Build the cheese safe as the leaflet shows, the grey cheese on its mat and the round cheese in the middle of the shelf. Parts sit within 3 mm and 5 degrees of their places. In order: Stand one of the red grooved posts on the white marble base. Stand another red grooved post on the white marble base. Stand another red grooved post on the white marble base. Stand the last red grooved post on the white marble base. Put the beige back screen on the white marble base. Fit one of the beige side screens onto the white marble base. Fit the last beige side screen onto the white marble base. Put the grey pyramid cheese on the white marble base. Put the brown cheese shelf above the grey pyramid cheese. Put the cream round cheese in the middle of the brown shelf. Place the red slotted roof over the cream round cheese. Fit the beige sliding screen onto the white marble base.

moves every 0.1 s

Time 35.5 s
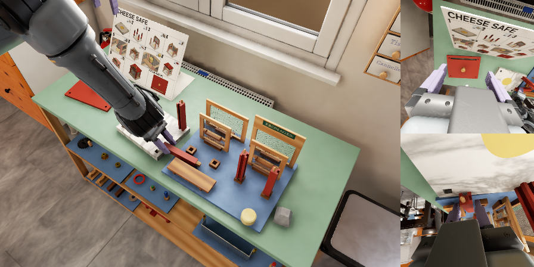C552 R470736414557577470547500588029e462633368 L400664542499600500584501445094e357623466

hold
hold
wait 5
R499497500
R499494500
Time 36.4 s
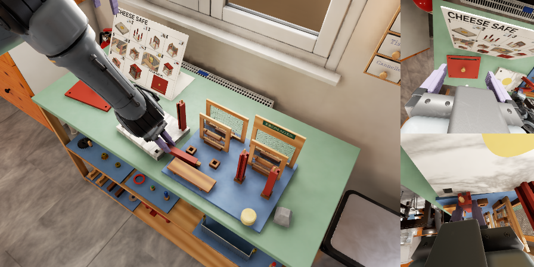C552 R470735414557577470547500588023e462633368 L400664542499600500584501445094e357623466

R499491500
R499489501
R499486501
R500483501
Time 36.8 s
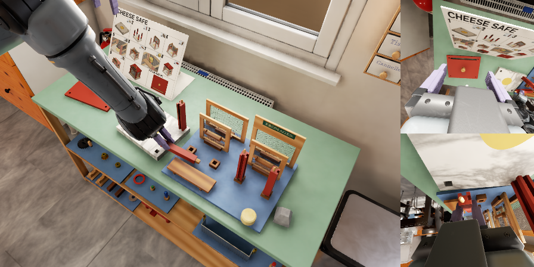C552 R469731414556577470547500588023e464632365 L400664542499600500584501445094e357623466

R500484500
R499487501
R499490501
R499493501
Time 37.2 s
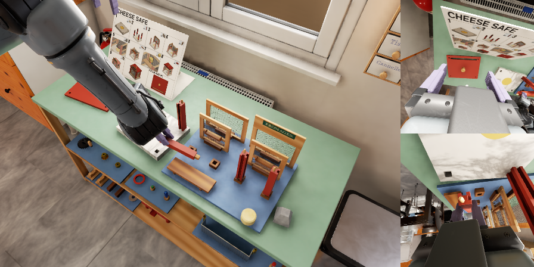C552 R469724414556577470547500588023e465632362 L400664542499600500584501445094e357623466

R500497500
hold
R500500500
hold
hold
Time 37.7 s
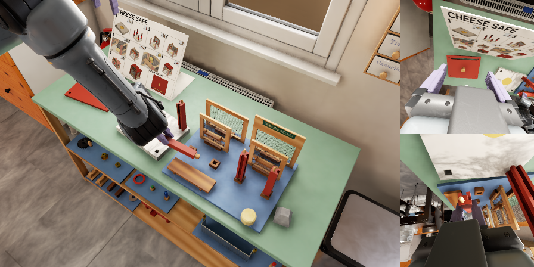C552 R469723414557577470547500588023e465632361 L400664542499600500584501445094e357623466

R498498501501502501500
R497497502502503502500
R495496503502505503500
R493495504503507504500
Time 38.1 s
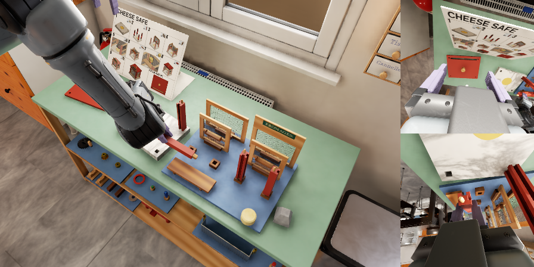C552 R467722416552580469553499585023e464633360 L400664542499600500584501445094e357623466

R489493505504508506500
R488492505505509507500
R488492506505510507500
R488492507505511506500
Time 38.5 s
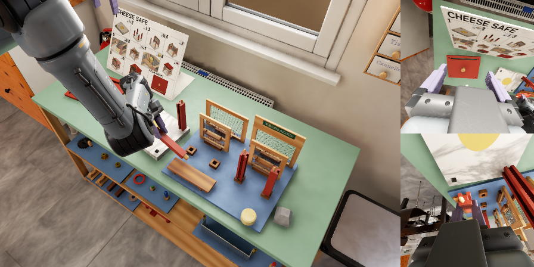C552 R462719418538587468565500576023e458635355 L400664542499600500584501445094e357623466

R488492507506511506500
R488492507506510506500
R488492507506510506500
R487492508507510505500
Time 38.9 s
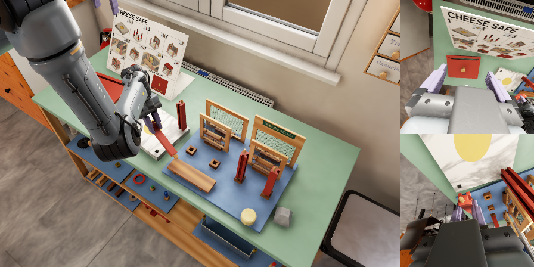C552 R456715421525593472576499565023e450637352 L400664542499600500584501445094e357623466

R488493507507511505500
R488492507507511505500
R489491508507510505500
R489491509507510504500
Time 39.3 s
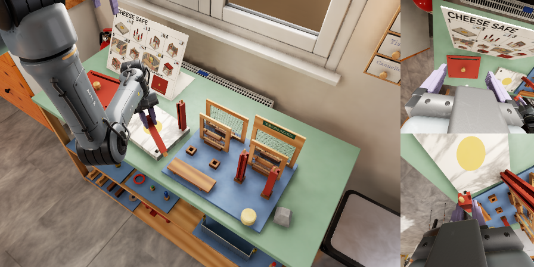C552 R452712424515596478585499553023e443638349 L400664542499600500584501445094e357623466

R489492508507510504500
R488493508508510504500
R488494508508511504500
R489494507508511503500
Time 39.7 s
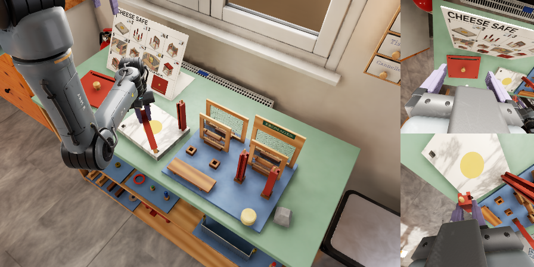C552 R446709428505599489593500537023e435638346 L400664542499600500584501445094e357623466

R489494508508510503500
R488495507508510503500
R488496507508510502500
R489496507509511502500
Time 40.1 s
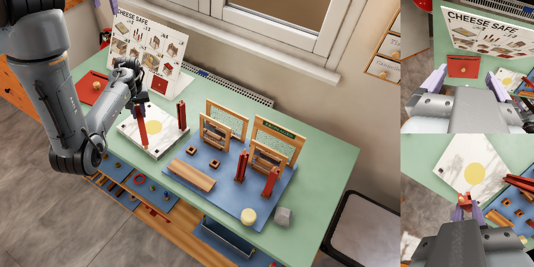C552 R441706432500600501598499522023e430638343 L400664542499600500584501445094e357623466

R490496507509511502500
R490495507509510501500
R489496507509510501500
R489496507509510501500
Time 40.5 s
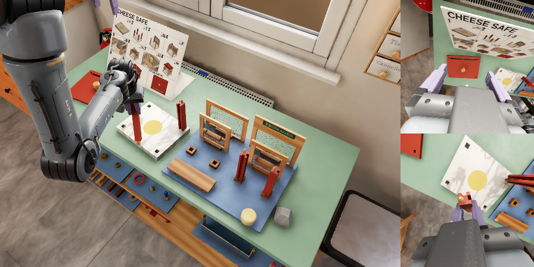C552 R436705435499599515600500506023e427637338 L400664542499600500584501445094e357623466

R489498506508510500500
R490498506509510500500
R489497507509511500500
R488496506509511499500
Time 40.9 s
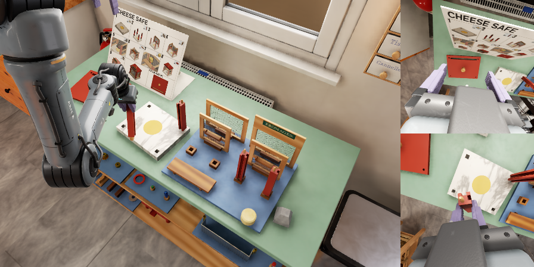C552 R431703438503596528599500489023e430635333 L400664542499600500584501445094e357623466

R489496506509510498500
R490497506509510498500
R489498506508510499500
R489498505508510498500
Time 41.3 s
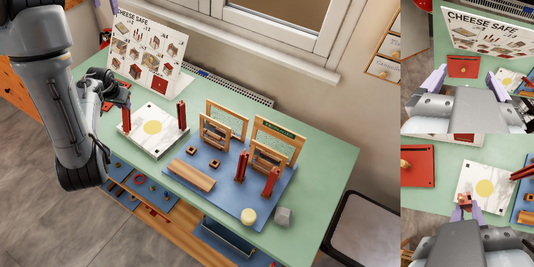C552 R427702440509592538597500476023e436635332 L400664542499600500584501445094e357623466

R489498506508510497500
R490498506508510497500
R489499505508511497500
R489499505508511497500
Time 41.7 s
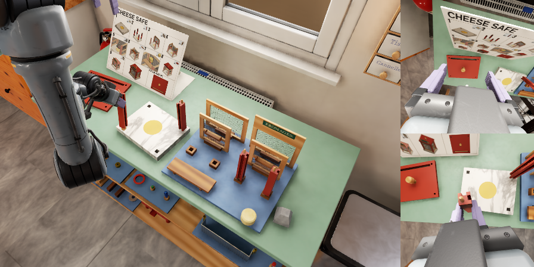C552 R423702442520586546592500461023e434636335 L400664542499600500584501445094e357623466

R490499505508510496500
R491500504508510495500
R490501503508511495500
R490503503507510495500
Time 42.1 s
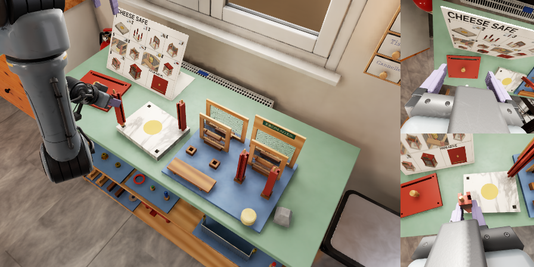C552 R418702445535577553584500445023e426637339 L400664542499600500584501445094e357623466

R492504503506509496500
R494505502505507497500
R496506501503505498500
R498507501
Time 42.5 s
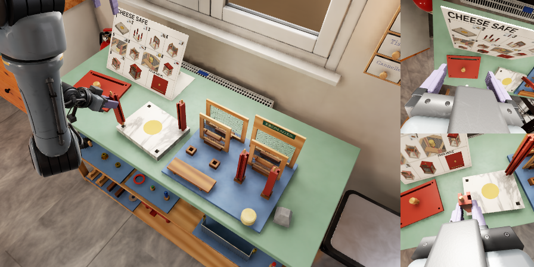C552 R416704445543572554578500437023e418637342 L400664542499600500584501445094e357623466

R499505501
R500502500500500500500
hold
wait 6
R501501500501500499500
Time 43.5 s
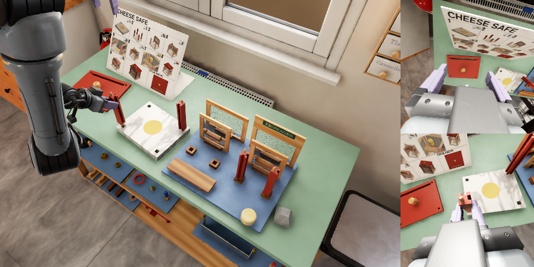C552 R416705445543572554578500437023e418637343 L400664542499600500584501445094e357623466

R501502500
R501503500
R501504500501500500500
hold
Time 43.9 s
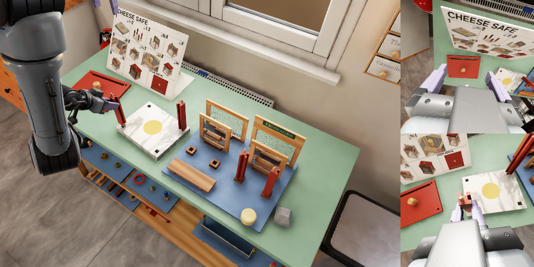C552 R416706446544571555578500437023e418637343 L400664542499600500584501445094e357623466

hold
hold
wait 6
R500502501
R501503500
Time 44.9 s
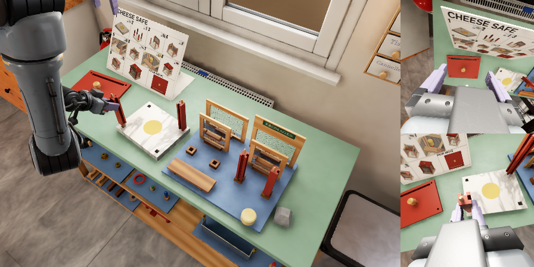C552 R416707446544571555578500437023e418637343 L400664542499600500584501445094e357623466

R500504500500499500500
R499505499
R499507499
R500500500500500500500
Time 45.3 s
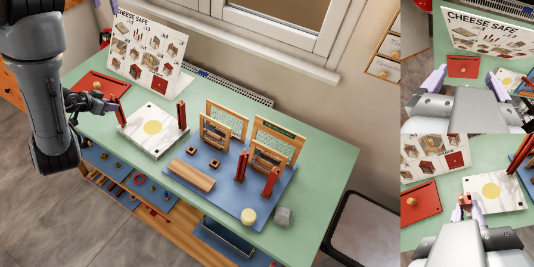C552 R416707445544570556578500438023e418637343 L400664542499600500584501445094e356623466

R500500500499500501500
hold
hold
hold
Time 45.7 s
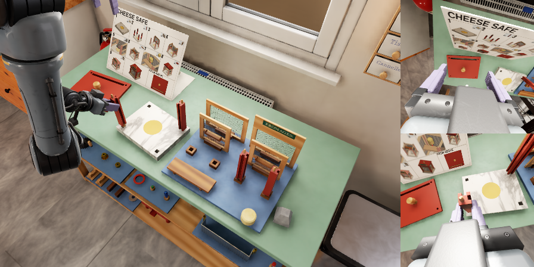C552 R416708445544571555578500438023e418637343 L400664542499600500584501445094e357623466

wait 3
R499499499
hold
hold
R500501500
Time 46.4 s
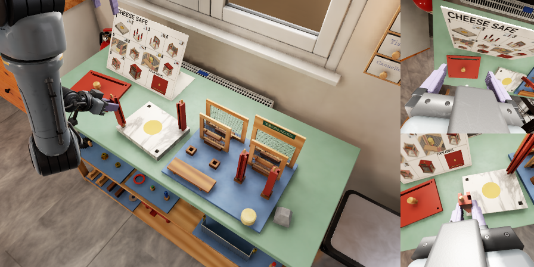C552 R416707445544571555578500438023e418637343 L400664542499600500584501445094e357623466

hold
R500501500
R500502500
R500503500
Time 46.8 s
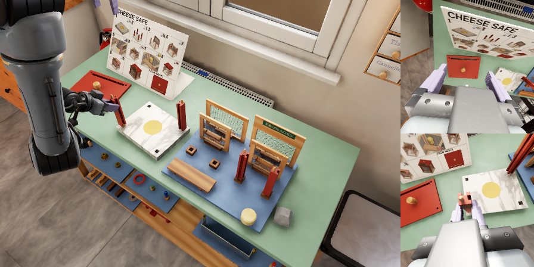C552 R416708445544571555578500438023e418637343 L400664542499600500584501445094e357623466

R500504500
R500504500
R500504500
R500504500499500501500
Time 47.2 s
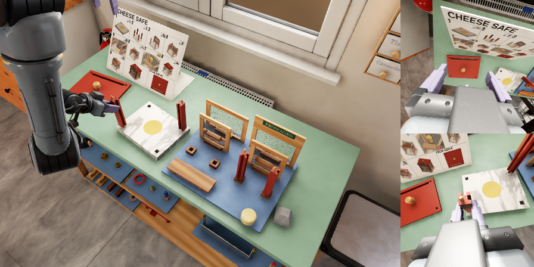C552 R416709445544571555578500438023e418637344 L400664542499600500584501445094e357623466

R501504500
R500503500
R499502499
R499502500
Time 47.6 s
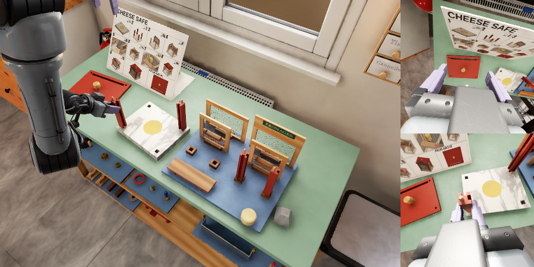C552 R416711445543572555578500438023e418637344 L400664542499600500584501445094e357623466

hold
hold
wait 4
R500501499
R500502499
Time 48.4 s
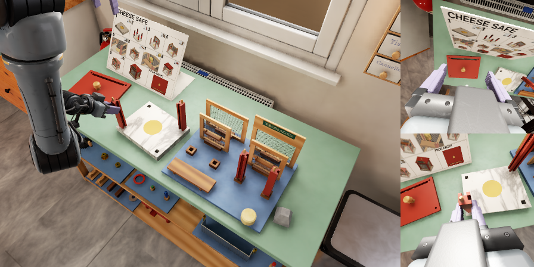C552 R416711445543572555578500438023e418637344 L400664542499600500584501445094e357623466

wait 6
R500501500500500500527
hold
hold
hold
